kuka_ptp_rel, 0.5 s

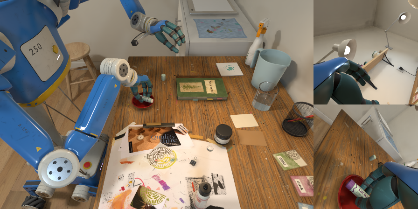R joints 33 25 -47 122 33 -81 4, 444 41 33, 17 -8 -98, 44 90 0, 14, tips 16 32 124, 22 61 125, 5 62 124. L joints 57 82 -73 127 -63 -29 130, 570 111 234, 73 -47 -49, -25 49 -83, 46, tips 15 -16 124, 24 -78 125, 6 -77 125. Torso joints 505. Base. Camera 582 -557 598, -10 70 -70, 99 12 -2

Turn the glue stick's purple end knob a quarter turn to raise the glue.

R: PTP_REL {A1 -0.44, A2 -0.23, A3 -0.29, A4 -0.25, A5 -0.89, A6 0.27, A7 -0.07}
R: GRIP(0.1)
R: SET_thumb({thumb_x -2.2, thumb_y -11.0, thumb_z 4.0})
R: SET_index({index_x 0.9, index_y 8.2, index_z 2.9})
R: SET_middle({middle_x 0.0, middle_y 2.5, middle_z 1.3})
L: GRIP(46.8)
